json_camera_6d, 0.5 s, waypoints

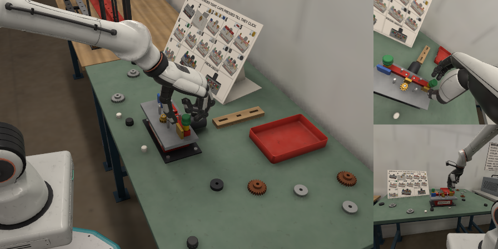R -5 -25 1000, 0 78 63, 95 -19 25, 44, tips 22 34 177, 33 99 178, 9 99 177, -14 57 94, -30 56 85. Base. Camera 755, 0 -77 -64
{"arm": {"position": [-0.005, -0.025, 1.000], "rotation": [-0.313, -0.596, 0.739, 0.950, -0.193, 0.247], "gripper": 0.044, "thumb": [0.022, 0.034, 0.177], "index": [0.033, 0.099, 0.178], "middle": [0.009, 0.099, 0.177], "ring": [-0.014, 0.057, 0.094], "little": [-0.030, 0.056, 0.085]}, "base": [0.000, 0.000, 0.000]}

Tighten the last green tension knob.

{"arm": {"position": [-0.004, -0.024, 1.000], "rotation": [-0.651, -0.482, 0.587, 0.759, -0.410, 0.505], "gripper": 0.044, "thumb": [0.022, 0.034, 0.177], "index": [0.033, 0.099, 0.178], "middle": [0.009, 0.099, 0.177], "ring": [-0.014, 0.057, 0.093], "little": [-0.030, 0.056, 0.084]}, "base": [0.000, 0.000, 0.000]}
